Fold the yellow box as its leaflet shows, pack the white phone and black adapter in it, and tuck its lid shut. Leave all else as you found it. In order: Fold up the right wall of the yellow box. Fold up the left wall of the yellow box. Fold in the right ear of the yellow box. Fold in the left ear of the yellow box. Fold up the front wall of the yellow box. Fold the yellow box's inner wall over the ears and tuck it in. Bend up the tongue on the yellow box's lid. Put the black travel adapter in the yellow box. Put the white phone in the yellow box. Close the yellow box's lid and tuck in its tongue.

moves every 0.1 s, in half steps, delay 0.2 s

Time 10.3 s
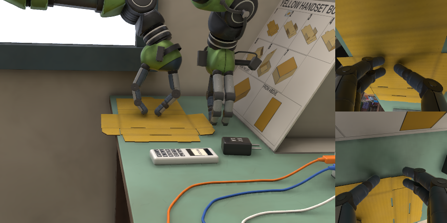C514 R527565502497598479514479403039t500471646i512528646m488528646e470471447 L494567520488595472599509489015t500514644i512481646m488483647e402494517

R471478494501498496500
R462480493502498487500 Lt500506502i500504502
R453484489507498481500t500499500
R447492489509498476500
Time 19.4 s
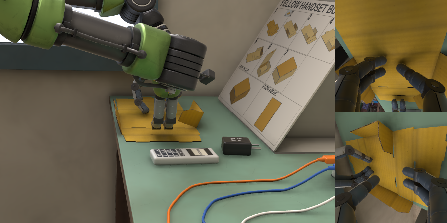C514 R496560489492577564510564424040t500471646i512528647m488528646e432494412 L494566521489596472599508489017t500518645i512484646m488483647e401494517

R374514486 Lt500506502i500499501
R408510522
R452506550
R510500547
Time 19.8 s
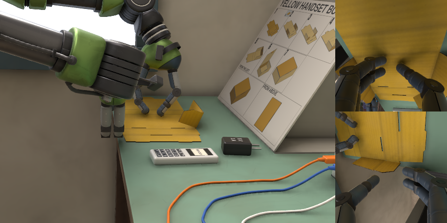C514 R473562483492577564510564424040t500471646i512528647m488528646e410493403 L494566521490596472599507489017t500518646i512484647m488483647e401494517

R550496527
R567490515
R564486518
R550482535 Lt500507502i500499502
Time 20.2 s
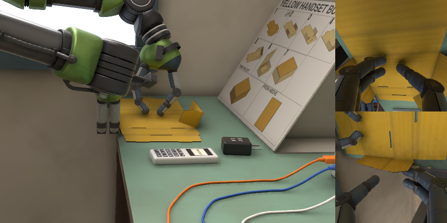C514 R474562489492577564510564424040t500471646i512528647m488528646e411493403 L494566521490596472599507489017t500518646i512483646m488483647e401494517

R540482550
R530488551 Li500498502
R524494545
R518500538
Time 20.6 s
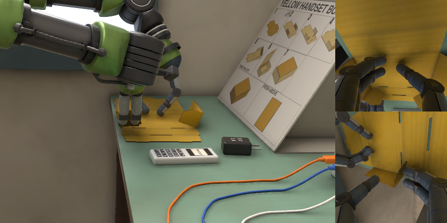C514 R483559496492577564510564424040t500471646i512528647m488528646e420494407 L494566521490596472599508489017t500518646i512484647m488483647e401494517

R514500538
R507500538
R504500532
R501502523
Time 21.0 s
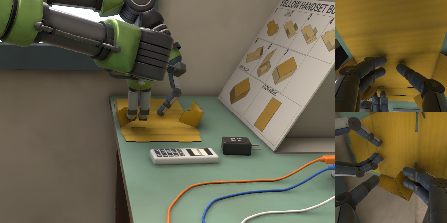C514 R486559503492577564510564424041t500471646i512528647m488529646e425494410 L494566521490596472599508489017t500518646i512484647m488483647e401494517

R505502509
R518502478 Li500497502
R534502446
R545504421493500498500 Lt500507501
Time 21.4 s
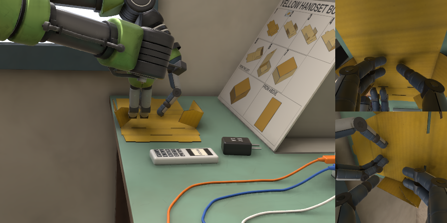C514 R486559506492577564510564424040t500471646i512528647m488528646e427494412 L494566521490596472599508489017t500518646i512484647m488483647e401494517

R547506413485500498500
R545508409480500498500
R542510412479500498500 Lt500507502i500496502
R537514422477500499500
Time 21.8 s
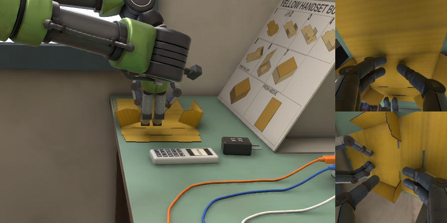C514 R494560493493580560510561421040t500471646i512528647m488528646e427494411 L494566521489595472599508489018t500518645i512484646m488483647e401494517

R529516439477500499500
R517514461483500499500
Li500495503
hold
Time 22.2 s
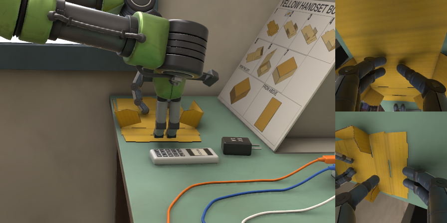C514 R500562479494587549511550414040t500471646i512528647m488528646e428494411 L494566520489595472599508489018t500518645i512484646m488483647e401494517

Lt500507503
R501500502
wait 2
Li500495503
R501500502
hold
